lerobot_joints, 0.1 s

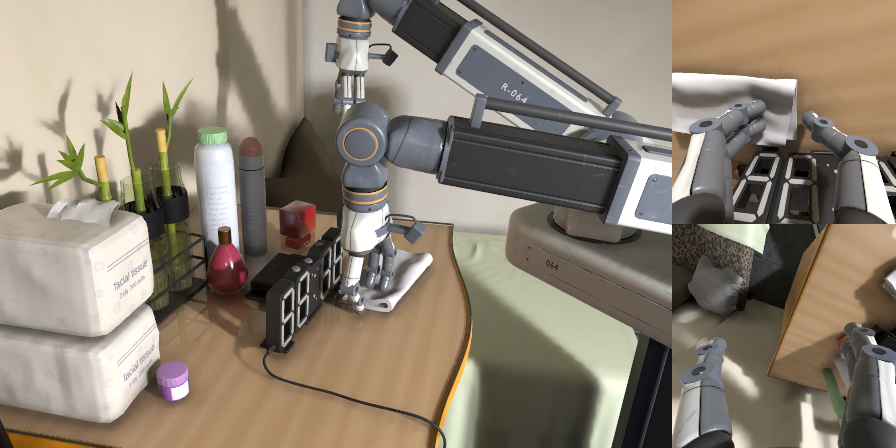R joints 57 120 77 0 -114 -124, 300 -554 185, 6 -8 -99, 39 92 -6, 126, tips 0 -75 146, 12 74 147, -12 74 147. L joints -42 98 178 7 -100 -109, 467 -239 20, -11 -6 -99, 87 47 -12, 39, tips 0 29 145, 12 -28 147, -12 -28 147. Torso joints 673. Camera 929 377 476, -50 -76 -41, -84 55 1
{"right_j1.pos": 56.8, "right_j2.pos": 119.6, "right_j3.pos": 77.0, "right_j4.pos": 0.0, "right_j5.pos": -113.8, "right_j6.pos": -124.1, "right_grip.pos": 100, "right_thumb_x.pos": 0.0, "right_thumb_y.pos": -74.9, "right_thumb_z.pos": 145.6, "right_index_x.pos": 11.5, "right_index_y.pos": 73.6, "right_index_z.pos": 146.7, "right_middle_x.pos": -11.5, "right_middle_y.pos": 73.6, "right_middle_z.pos": 146.7, "left_j1.pos": -41.7, "left_j2.pos": 97.8, "left_j3.pos": 177.6, "left_j4.pos": 6.8, "left_j5.pos": -99.9, "left_j6.pos": -109.1, "left_grip.pos": 31, "left_thumb_x.pos": 0.0, "left_thumb_y.pos": 28.6, "left_thumb_z.pos": 145.5, "left_index_x.pos": 11.5, "left_index_y.pos": -27.9, "left_index_z.pos": 146.6, "left_middle_x.pos": -11.5, "left_middle_y.pos": -27.8, "left_middle_z.pos": 146.7, "t1.pos": 673.0}

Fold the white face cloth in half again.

{"right_j1.pos": 56.8, "right_j2.pos": 119.6, "right_j3.pos": 77.1, "right_j4.pos": 0.0, "right_j5.pos": -113.8, "right_j6.pos": -124.1, "right_grip.pos": 100, "right_thumb_x.pos": 0.0, "right_thumb_y.pos": -74.9, "right_thumb_z.pos": 145.6, "right_index_x.pos": 11.5, "right_index_y.pos": 73.6, "right_index_z.pos": 146.8, "right_middle_x.pos": -11.5, "right_middle_y.pos": 73.6, "right_middle_z.pos": 146.8, "left_j1.pos": -41.6, "left_j2.pos": 97.7, "left_j3.pos": 177.6, "left_j4.pos": 6.8, "left_j5.pos": -99.9, "left_j6.pos": -109.1, "left_grip.pos": 15, "left_thumb_x.pos": 0.0, "left_thumb_y.pos": 16.6, "left_thumb_z.pos": 145.5, "left_index_x.pos": 11.5, "left_index_y.pos": -15.9, "left_index_z.pos": 146.7, "left_middle_x.pos": -11.5, "left_middle_y.pos": -15.8, "left_middle_z.pos": 146.7, "t1.pos": 672.9}
